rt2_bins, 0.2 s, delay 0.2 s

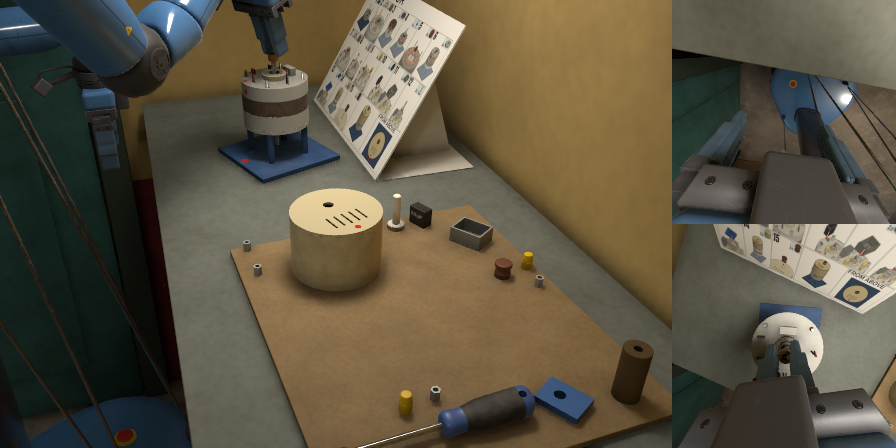R 468 217 1062, 24 17 -95, 58 -81 0, 18. L 161 211 904, 0 0 -100, 0 -100 0, 94. Base. Camera 246 -959 1406, 23 83 -51, 96 -28 -1

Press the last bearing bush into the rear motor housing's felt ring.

0 128 128 124 128 128 128 226 128 128 128 128 128 128 0 128 128 128
